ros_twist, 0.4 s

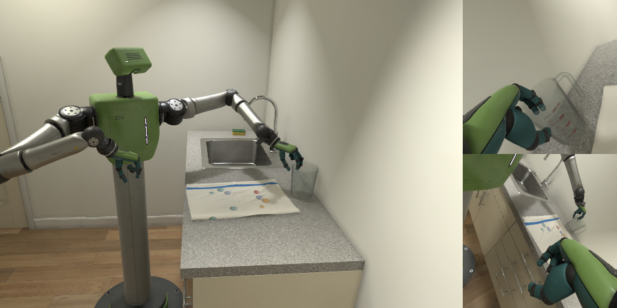R 349 -71 164, 8 10 -99, -18 98 9, 20, tips 15 22 124, 15 71 125, 6 44 74, -10 40 66, -21 39 60. L 482 641 125, 34 19 -92, -81 -44 -40, 31, tips 15 -24 124, 24 -69 125, 6 -70 125, -10 -40 66, -22 -39 60. Camera 1493 -336 701, -79 50 -36, 52 86 4

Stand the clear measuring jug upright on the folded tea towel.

right_twist: {linear: {x: 0.000, y: 0.000, z: 0.000}, angular: {x: 0.00, y: 0.00, z: 0.00}}
right_gripper: {position: 0.020}
right_thumb: {thumb_x: 0.000, thumb_y: 0.000, thumb_z: 0.000}
right_index: {index_x: 0.000, index_y: 0.000, index_z: 0.000}
right_middle: {middle_x: 0.000, middle_y: 0.000, middle_z: 0.000}
right_ring: {ring_x: 0.000, ring_y: 0.000, ring_z: 0.000}
right_little: {little_x: 0.000, little_y: 0.000, little_z: 0.000}
left_twist: {linear: {x: 0.000, y: 0.000, z: 0.000}, angular: {x: 0.00, y: 0.00, z: 0.00}}
left_gripper: {position: 0.020}
left_thumb: {thumb_x: 0.000, thumb_y: -0.008, thumb_z: 0.000}
left_index: {index_x: 0.000, index_y: 0.017, index_z: 0.000}
left_middle: {middle_x: 0.000, middle_y: 0.013, middle_z: 0.000}
left_ring: {ring_x: 0.000, ring_y: 0.000, ring_z: 0.000}
left_little: {little_x: 0.000, little_y: 0.000, little_z: 0.000}
